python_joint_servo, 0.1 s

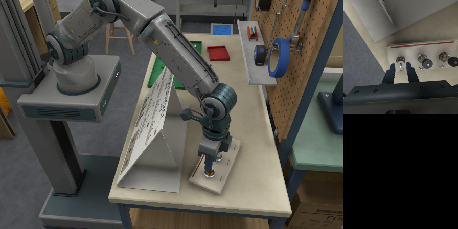R joints 39 48 9 82 -8 51 -6, 563 -328 906, 0 0 -100, 36 93 0, 29. Torso joints 540. Base. Camera 504 -848 1546, -8 74 -66, 100 9 -1
arm.servo_j([0.673, 0.831, 0.151, 1.426, -0.145, 0.897, -0.107])
arm.gripper.move(0.029)
torso.move(0.540)
base.move(0.000, 0.000, 0.000)

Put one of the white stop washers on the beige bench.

arm.servo_j([0.671, 0.849, 0.148, 1.431, -0.147, 0.873, -0.105])
